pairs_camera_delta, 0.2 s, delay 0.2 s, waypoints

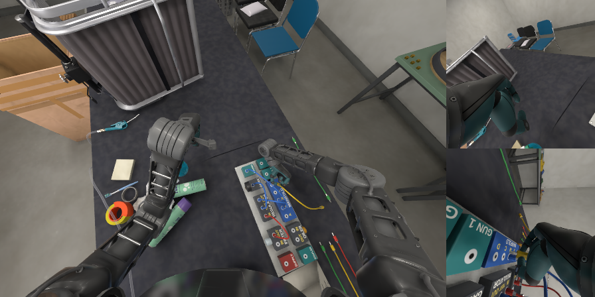R 286 199 778, -18 95 27, 97 21 -8, 1, tips 16 35 106, 18 57 108, 6 45 63, -11 44 55. L -91 -46 529, 0 36 93, 0 93 -36, 11, tips 18 -28 106, 18 -65 107, 6 -43 75, -10 -41 66. Base. Head 0 69. Camera 896, 0 -36 -93

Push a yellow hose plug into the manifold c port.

R: position x=-3 y=+43 z=-1 rotation rx=-4.0 ry=+0.2 rz=+3.6 grip=-1 thumb thumb_x=+4 thumb_y=+17 thumb_z=-10 index index_x=+4 index_y=-16 index_z=-10 middle middle_x=+0 middle_y=+0 middle_z=-1 ring ring_x=+0 ring_y=+0 ring_z=+0 | L: position x=+0 y=+0 z=+0 grip=+1 thumb thumb_x=+0 thumb_y=+1 thumb_z=+0 index index_x=+0 index_y=+0 index_z=+0 middle middle_x=+0 middle_y=+0 middle_z=+0 ring ring_x=+0 ring_y=+0 ring_z=+0 | base forward=+0 left=+0 turn_left=+0.0
